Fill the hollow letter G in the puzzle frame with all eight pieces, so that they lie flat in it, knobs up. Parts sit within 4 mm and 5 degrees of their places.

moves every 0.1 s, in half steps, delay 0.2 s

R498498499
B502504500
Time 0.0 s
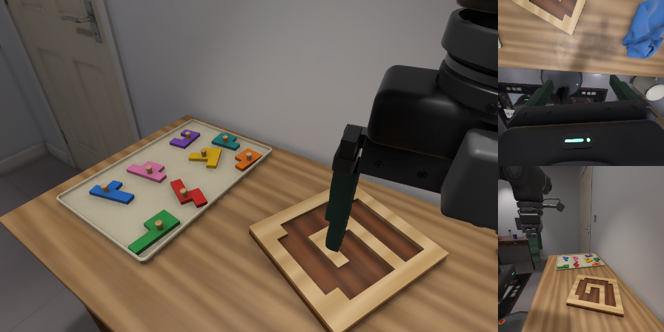C537 R530548286500600500589500455110e452450258

B507514500
B515527499
B521539498
B525546498
B526549499
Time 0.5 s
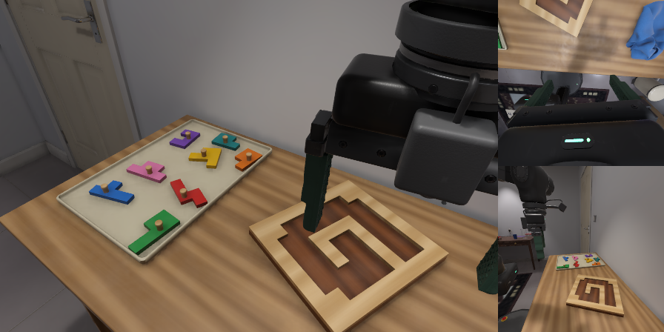C537 R525548293500600500589500455110e448449263

B526549499
B523544498
B519535498
B513523499
B506510500
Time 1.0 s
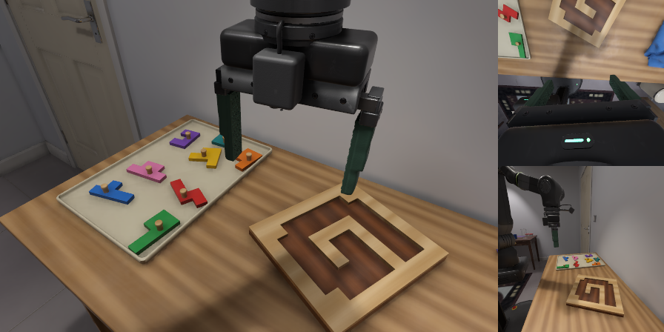C537 R509548317500600500589500455110e431450287

hold
hold
R495502502500502500460 B500500500
R486504512500504500460
R468512526500510500460
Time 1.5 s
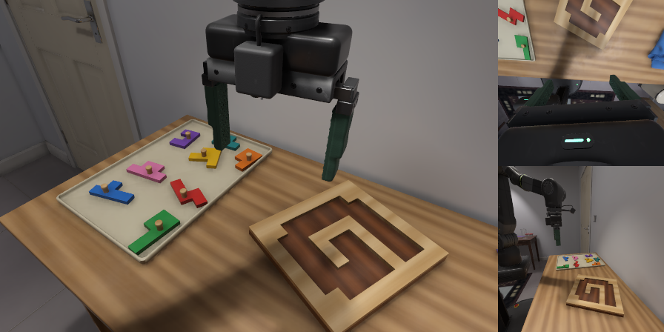C537 R506548320500600500589500454110e427450292

R451524540500518500500
R437540554500524500460
R429558562500528500460
R428578565500528500475
R428594563502528501500
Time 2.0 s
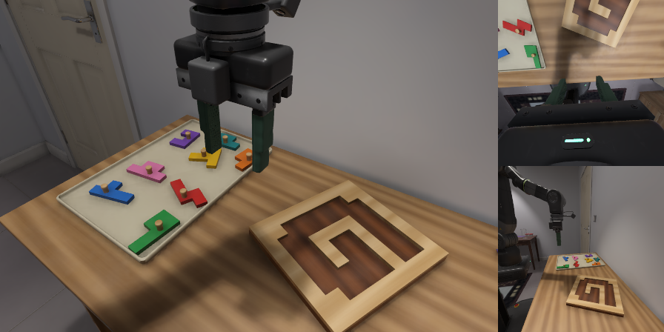C537 R493558332500600499579500439037e424449296

R430604564502530501500
R430606564500530500500
R428608565501530498500
R425608562503530499500
R421602560502528501500
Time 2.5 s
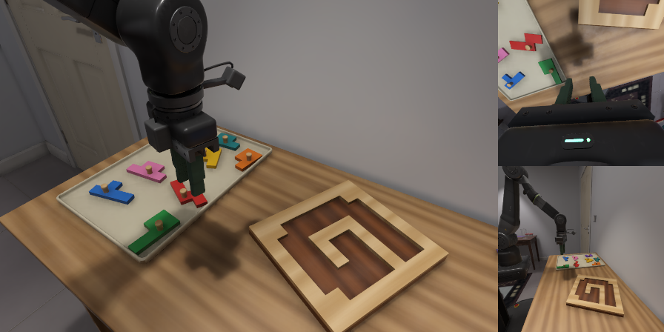C537 R473586350500600499559499419032e428455315

R422594559502528501500
R433580552502526501500
R446566541502520501500
R466548525502512501500
R482532512502506501500
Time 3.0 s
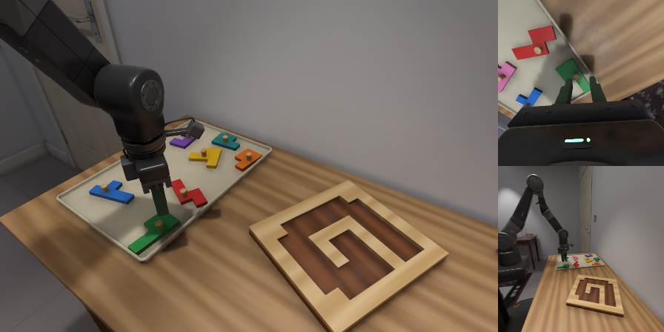C537 R456609364500600499538499408032e427465335

R492516503
R498506499
hold
hold
hold
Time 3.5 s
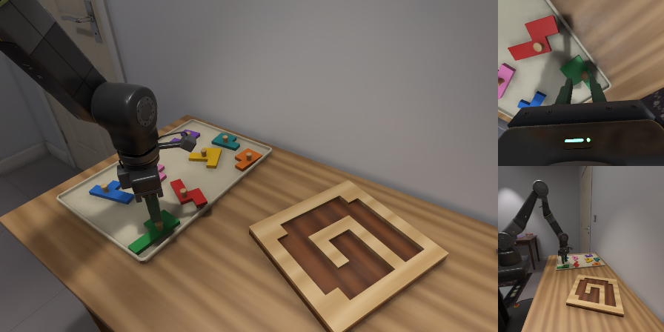C537 R452615367500600500535500406032e426471343

hold
hold
R499498497
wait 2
R500510494
R503522488
R503528488501502498500
R502528490
R500522494500500500500
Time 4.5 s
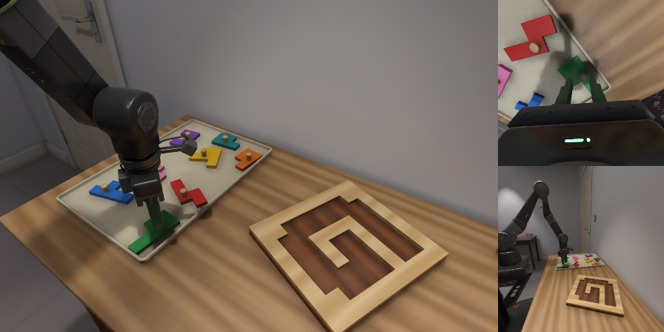C537 R452618365500600500534500406032e428473346

R499514497
R499506497
hold
hold
R500500500500500500468
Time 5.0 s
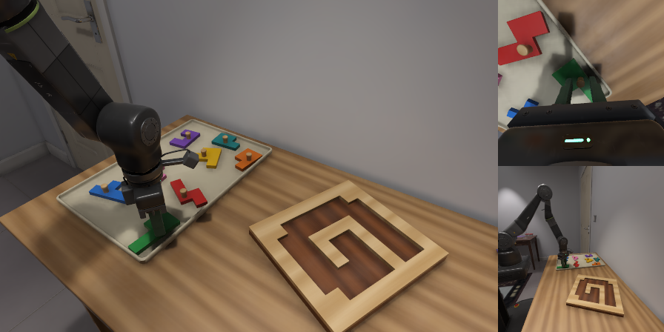C537 R453623364500600500534500406032e429476348

hold
hold
hold
hold
R499498497
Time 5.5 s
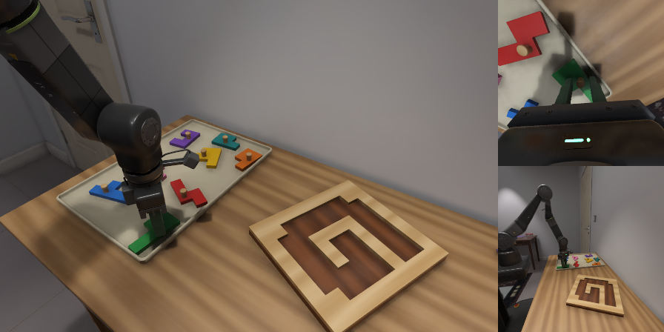C537 R453623365500600500534500406015e429476348

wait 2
R499492497
R501482498
R500462496
R502446496
R513444495500494500500
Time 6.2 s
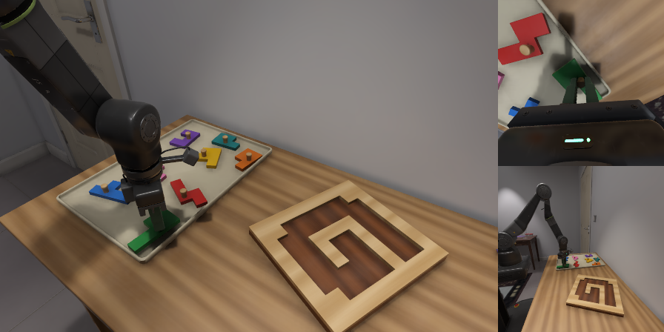C537 R453619364500600500534500406014e428473345

R529452493500486500500
R557470489501472503500
R580488483501458503500
R603498480501450503500
R615500478502446501500
